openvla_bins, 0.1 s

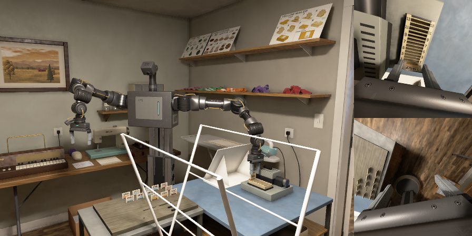R -588 148 1539, 0 99 14, -95 -4 30, 110. L 506 355 1646, -6 99 9, -82 1 -57, 49. Base. Camera 1502, 0 -99 -14

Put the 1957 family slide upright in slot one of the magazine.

128 128 128 128 128 128 255 128 129 128 127 128 128 105 128 128 128
